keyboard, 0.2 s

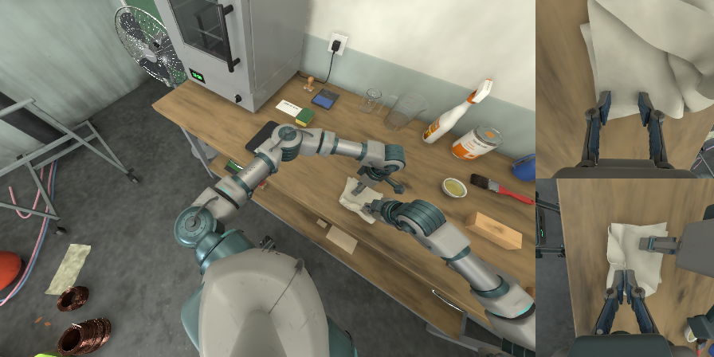R 355 613 199, 1 91 41, 48 -36 80, 3. L 368 668 301, 0 100 0, -67 0 -74, 42. Base. Camera 1593, 0 89 46, 100 0 0

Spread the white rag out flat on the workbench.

R> z2 L> f1
